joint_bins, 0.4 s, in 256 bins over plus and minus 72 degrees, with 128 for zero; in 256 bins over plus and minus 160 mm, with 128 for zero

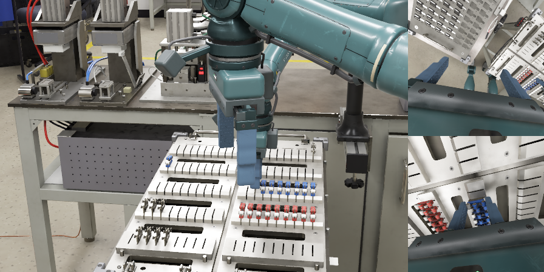R joints 95 66 -123 114 -100 63 69, 382 -313 845, 0 0 -100, -32 -95 0, 39. L joints 101 31 -81 77 -84 106 -133, 531 174 1118, 0 0 -100, 0 -100 0, 110. Torso joints 414. Base. Camera 681 889 1432, -14 -92 -37, -99 16 -2

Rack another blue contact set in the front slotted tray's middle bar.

127 126 125 125 127 124 128 68 128 128 128 128 128 128 128 255 128 128 128 128
